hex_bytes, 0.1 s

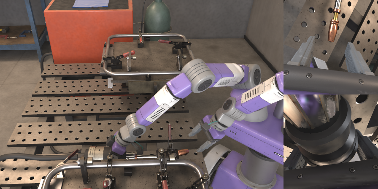R -149 880 777, -57 82 -2, 0 -3 -100, 89. L 227 798 794, -50 86 11, -35 -32 88, 64. Camera 916, 0 58 82, 100 0 0

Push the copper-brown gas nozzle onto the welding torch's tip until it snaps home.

7AB7E782980A7D77EF29280080080080080080051B
